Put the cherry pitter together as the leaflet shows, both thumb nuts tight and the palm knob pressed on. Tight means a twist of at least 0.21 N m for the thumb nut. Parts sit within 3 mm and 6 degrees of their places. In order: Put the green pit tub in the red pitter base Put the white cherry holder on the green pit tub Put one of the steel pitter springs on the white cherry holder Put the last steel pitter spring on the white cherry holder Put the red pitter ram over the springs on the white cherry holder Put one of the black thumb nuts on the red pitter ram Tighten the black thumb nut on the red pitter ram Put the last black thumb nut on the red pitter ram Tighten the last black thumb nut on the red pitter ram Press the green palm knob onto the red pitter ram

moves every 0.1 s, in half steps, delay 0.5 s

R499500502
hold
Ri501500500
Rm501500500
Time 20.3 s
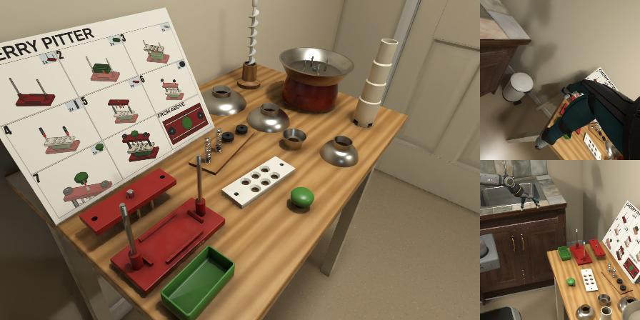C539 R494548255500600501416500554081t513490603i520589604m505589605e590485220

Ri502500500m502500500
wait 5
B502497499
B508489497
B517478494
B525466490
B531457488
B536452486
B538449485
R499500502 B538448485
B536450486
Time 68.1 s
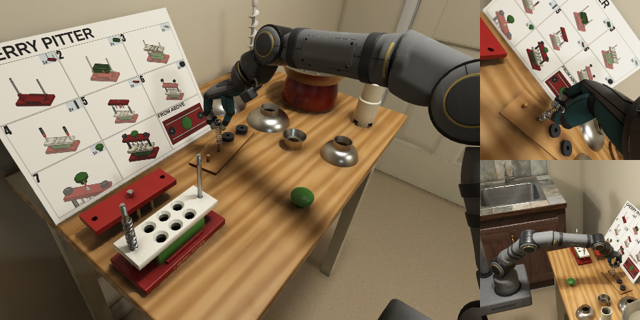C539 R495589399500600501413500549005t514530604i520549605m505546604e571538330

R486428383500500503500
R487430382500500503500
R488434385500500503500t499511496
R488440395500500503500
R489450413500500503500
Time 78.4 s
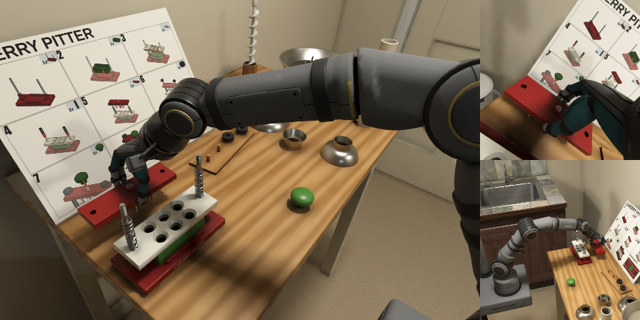C539 R460594352487598485424500565045t512510605i520566605m505567605e559532317

R561442450498496499500
R558470451
R549490459
R534502473
hold
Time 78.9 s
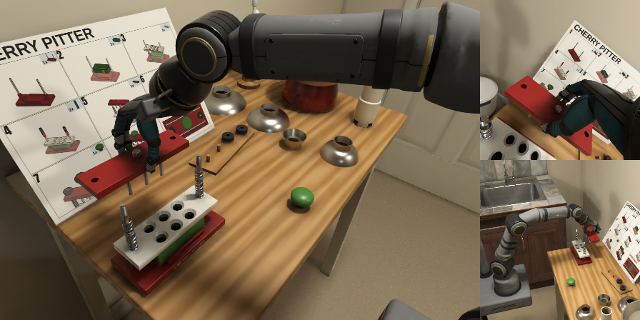C539 R469571345487598485422499563045t513509605i520566605m505567605e568524306

hold
Rt501523496m500490497
hold
hold
hold
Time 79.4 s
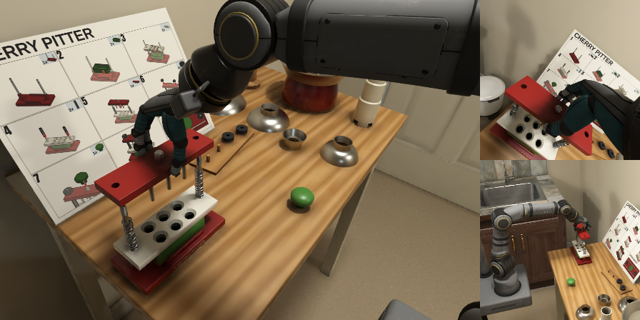C539 R478568337488598485422500562045t513509605i520566605m505567605e573520291

hold
hold
hold
R502500501
R502506501
R502510501
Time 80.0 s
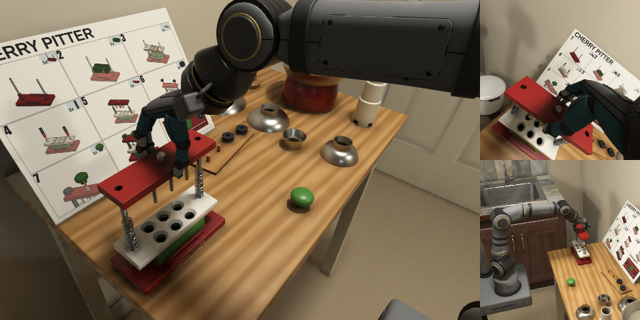C539 R478568337488598484422500562045t512509605i520566605m505567605e573520291

R502512501
R502512501
R502514501
R502514501
R502514501
R502514501
R502514501
R499512502
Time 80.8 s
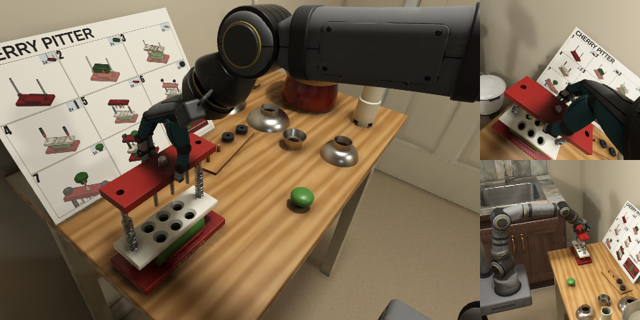C539 R479570337488598484422500562045t512509605i520566605m505567605e573520291

R499506502
hold
hold
hold
hold
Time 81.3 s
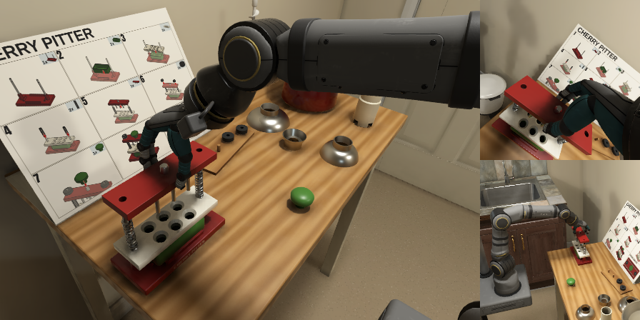C539 R479573337488598484422500562045t512509605i520566605m505567605e573520291

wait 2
R502498501
R502494501
R502490501
R500488500
R499486502
R499486502
R500486503
R502488501
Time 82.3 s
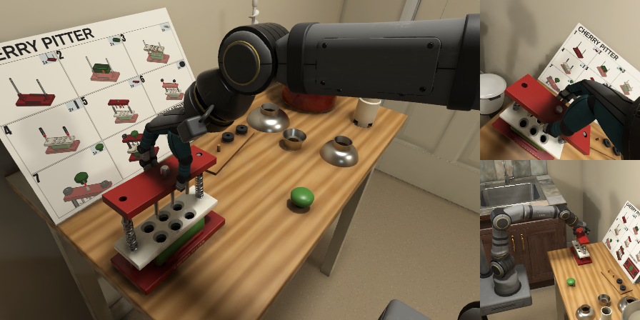C539 R479573337488598484422500562045t512509605i520566605m505567605e573520291

R502488501
hold
R499494502
hold
hold
